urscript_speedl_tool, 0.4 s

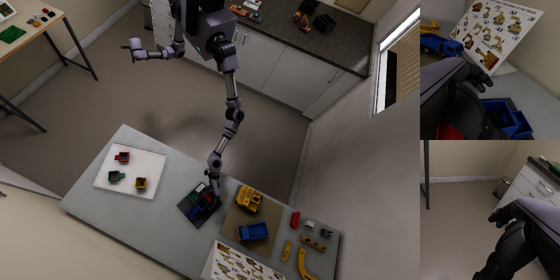R -408 1161 1208, -17 99 -2, -15 0 99, 96, tips 15 -12 123, 26 105 124, 5 106 125, -16 106 122, -40 102 103. L 139 1162 169, -56 59 -58, -70 4 71, 79, tips 15 0 124, 25 -95 125, 5 -94 125, -11 -40 65, -27 -38 58. Base. Camera 1252, 13 90 43, 99 -14 0

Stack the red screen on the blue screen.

speedl(in_tool([0.000, 0.000, 0.000, 0.00, 0.00, 0.00]), a=5) # right
rq_move(0) # right
set_thumb([0.000, 0.000, 0.000]) # right
set_index([0.000, 0.000, 0.000]) # right
set_middle([0.000, 0.000, 0.000]) # right
set_ring([0.000, 0.000, 0.000]) # right
set_little([0.000, 0.000, 0.000]) # right
speedl(in_tool([0.032, -0.002, -0.047, 0.00, 0.00, 0.00]), a=5) # left
rq_move(48) # left
set_thumb([0.001, -0.004, 0.000]) # left
set_index([0.000, 0.000, 0.000]) # left
set_middle([0.000, 0.000, 0.000]) # left
set_ring([0.000, 0.000, 0.000]) # left
set_little([0.001, 0.002, 0.003]) # left
set_base([0.000, 0.000, 0.000])
